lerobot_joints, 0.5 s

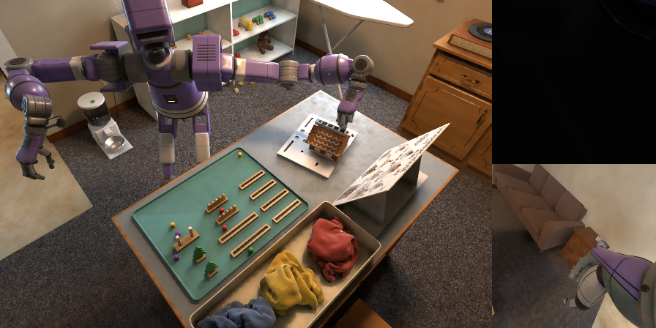R joints 139 86 -103 127 -119 80 -112, 458 -367 1002, 0 0 -100, 90 -43 0, 34, tips 15 22 125, 24 71 126, 6 71 125, -10 40 66. L joints 0 73 80 49 80 -108 -94, 226 718 993, 8 17 -98, -80 60 4, 14, tips 16 -32 124, 24 -61 125, 7 -61 125, -10 -43 56. Torso joints 398. Base. Camera 1143 317 1816, -65 1 -76, 1 100 -1
{"right_j1.pos": 138.9, "right_j2.pos": 86.1, "right_j3.pos": -103.2, "right_j4.pos": 126.8, "right_j5.pos": -118.6, "right_j6.pos": 79.6, "right_j7.pos": -112.2, "right_grip.pos": 35, "right_thumb_x.pos": 15.2, "right_thumb_y.pos": 22.2, "right_thumb_z.pos": 124.9, "right_index_x.pos": 23.7, "right_index_y.pos": 70.6, "right_index_z.pos": 125.9, "right_middle_x.pos": 6.1, "right_middle_y.pos": 70.9, "right_middle_z.pos": 125.5, "right_ring_x.pos": -9.8, "right_ring_y.pos": 40.3, "right_ring_z.pos": 66.2, "left_j1.pos": 0.2, "left_j2.pos": 72.7, "left_j3.pos": 79.8, "left_j4.pos": 49.2, "left_j5.pos": 80.4, "left_j6.pos": -107.6, "left_j7.pos": -93.6, "left_grip.pos": 14, "left_thumb_x.pos": 15.6, "left_thumb_y.pos": -32.0, "left_thumb_z.pos": 124.0, "left_index_x.pos": 23.9, "left_index_y.pos": -60.6, "left_index_z.pos": 125.4, "left_middle_x.pos": 6.6, "left_middle_y.pos": -60.7, "left_middle_z.pos": 124.7, "left_ring_x.pos": -10.0, "left_ring_y.pos": -42.9, "left_ring_z.pos": 56.1, "t1.pos": 397.9, "forward.pos": 0.0, "left.pos": 0.0, "turn_left.pos": 0.0}

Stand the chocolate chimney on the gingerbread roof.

{"right_j1.pos": 138.3, "right_j2.pos": 86.0, "right_j3.pos": -103.8, "right_j4.pos": 126.7, "right_j5.pos": -119.2, "right_j6.pos": 79.0, "right_j7.pos": -111.8, "right_grip.pos": 35, "right_thumb_x.pos": 15.3, "right_thumb_y.pos": 22.2, "right_thumb_z.pos": 124.9, "right_index_x.pos": 23.7, "right_index_y.pos": 70.7, "right_index_z.pos": 125.9, "right_middle_x.pos": 6.0, "right_middle_y.pos": 70.8, "right_middle_z.pos": 125.5, "right_ring_x.pos": -9.8, "right_ring_y.pos": 40.3, "right_ring_z.pos": 65.5, "left_j1.pos": -13.8, "left_j2.pos": 73.0, "left_j3.pos": 82.8, "left_j4.pos": 49.2, "left_j5.pos": 90.1, "left_j6.pos": -102.6, "left_j7.pos": -93.4, "left_grip.pos": 0, "left_thumb_x.pos": 16.3, "left_thumb_y.pos": -41.6, "left_thumb_z.pos": 121.4, "left_index_x.pos": 23.2, "left_index_y.pos": -55.9, "left_index_z.pos": 124.3, "left_middle_x.pos": 6.3, "left_middle_y.pos": -55.8, "left_middle_z.pos": 122.7, "left_ring_x.pos": -10.0, "left_ring_y.pos": -42.1, "left_ring_z.pos": 56.6, "t1.pos": 402.0, "forward.pos": -0.1, "left.pos": 0.1, "turn_left.pos": 0.0}
